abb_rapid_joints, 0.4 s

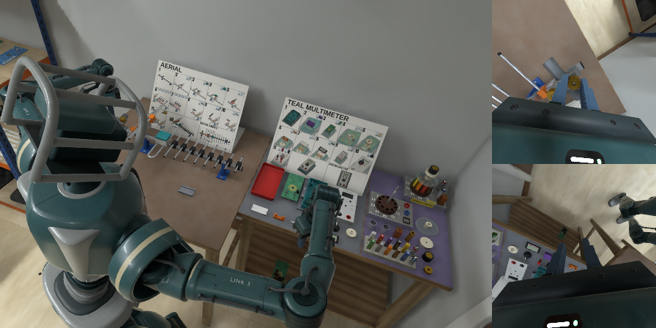R joints 110 66 -111 96 98 -87 141, 461 -381 182, 0 0 -100, -92 39 0, 32. L joints 52 86 -53 88 87 -89 156, 388 553 133, 0 0 -100, 42 91 0, 23. Torso joints 434. Base. Camera -141 -558 1056, 57 42 -71, 68 -73 11
T_ROB_R: MoveAbsJ [110.2,66.0,-110.6,95.7,97.9,-87.2,140.7], vmax, fine, tool0;
T_ROB_R: g_MoveTo 31.7;
T_ROB_L: MoveAbsJ [52.3,85.9,-52.9,87.5,87.4,-89.3,156.1], vmax, fine, tool0;
T_ROB_L: g_MoveTo 23.0;
Set_torso [434.2];
Set_base [0.0,0.0,0.0];

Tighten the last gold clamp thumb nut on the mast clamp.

T_ROB_R: MoveAbsJ [109.8,66.1,-110.7,95.7,97.7,-86.8,140.7], vmax, fine, tool0;
T_ROB_L: MoveAbsJ [52.8,85.8,-54.1,87.5,87.5,-88.6,110.8], vmax, fine, tool0;
T_ROB_L: g_MoveTo 16.6;
Set_torso [437.4];
